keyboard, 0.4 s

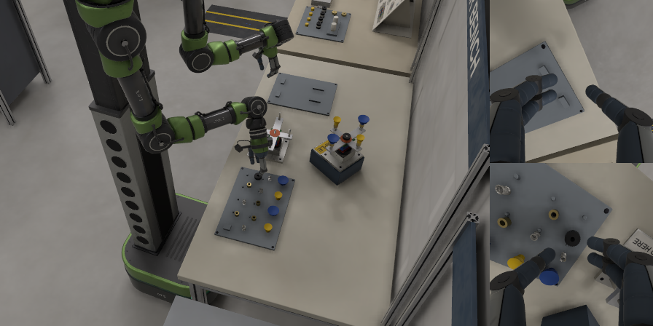R 56 1295 1084, 0 100 0, -31 0 95, 40, tips 0 -29 146, 12 28 146, -12 28 146. L 99 1254 1575, 0 100 0, -66 0 75, 36, tips 0 27 145, 12 -26 147, -12 -26 146. Base. Camera 1374, 1 76 65, 100 -1 0

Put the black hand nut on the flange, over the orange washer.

R> f10 L> x1
